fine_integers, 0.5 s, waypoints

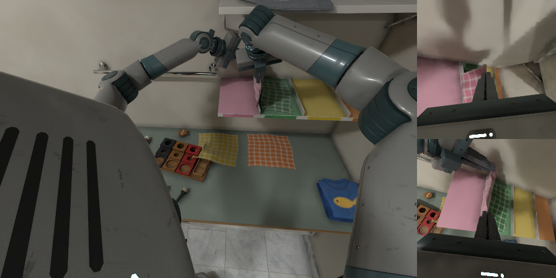R 748 150 491, 59 11 -80, 49 -84 24, 3. L 901 246 488, 75 -54 -39, 21 -37 91, 2. Base. Camera 110 -83 834, 57 43 -71, 58 -82 -3
74799,15028,49063,27801,8651,9709,267,90050,24627,48802,18968,7715,7210,217,0,0,0

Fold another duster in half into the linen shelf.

74348,15575,47661,27796,8651,9706,226,89567,25263,47171,19495,7805,7144,192,-17,-40,3
